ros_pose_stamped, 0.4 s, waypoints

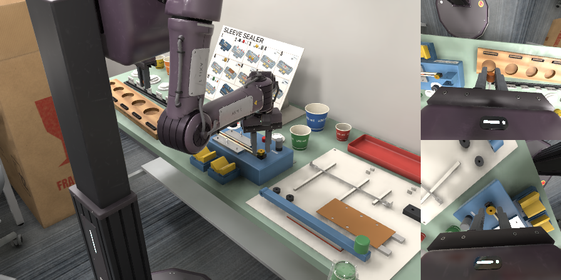R 328 -159 86, 0 -1 -100, -82 57 0, 29. L 248 295 190, 0 0 -100, 5 100 0, 17. Base. Camera -479 -870 779, 56 65 -52, 73 -68 -6
right_pose: {position: {x: 0.3283, y: -0.1586, z: 0.0864}, orientation: {x: 0.465, y: -0.885, z: 0.002, w: 0.002}}
right_gripper: {position: 0.0286}
left_pose: {position: {x: 0.2485, y: 0.2946, z: 0.1904}, orientation: {x: -0.027, y: -1.000, z: 0.002, w: 0.002}}
left_gripper: {position: 0.0167}
base: {forward: 0.0000, left: 0.0000, turn_left: 0.000}

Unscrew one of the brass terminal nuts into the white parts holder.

right_pose: {position: {x: 0.3291, y: -0.1593, z: 0.0859}, orientation: {x: 0.374, y: -0.928, z: 0.002, w: 0.000}}
left_pose: {position: {x: 0.2485, y: 0.2947, z: 0.1904}, orientation: {x: -0.027, y: -1.000, z: 0.002, w: 0.002}}
left_gripper: {position: 0.0000}
